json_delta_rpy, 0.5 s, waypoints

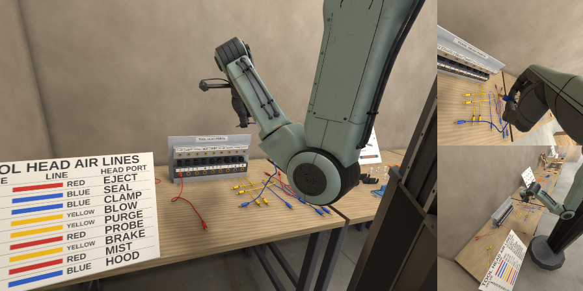R 310 -266 337, -23 -18 -96, 20 -97 14, 1, tips 22 41 129, 25 68 131, 8 54 76, -14 51 68. Base. Camera 103 386 491, 41 -85 -32, -89 -45 6

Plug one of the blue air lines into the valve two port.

{"arm": {"position": {"x": 24.2, "y": 16.3, "z": 96.2}, "rotation": {"roll": -21.3, "pitch": -3.4, "yaw": -7.2}, "grip": 0.00, "thumb": {"thumb_x": 2.0, "thumb_y": 7.0, "thumb_z": -3.0}, "index": {"index_x": 0.3, "index_y": -4.0, "index_z": -2.5}, "middle": {"middle_x": 0.0, "middle_y": -0.5, "middle_z": 0.3}, "ring": {"ring_x": 0.0, "ring_y": -0.2, "ring_z": 0.3}}}
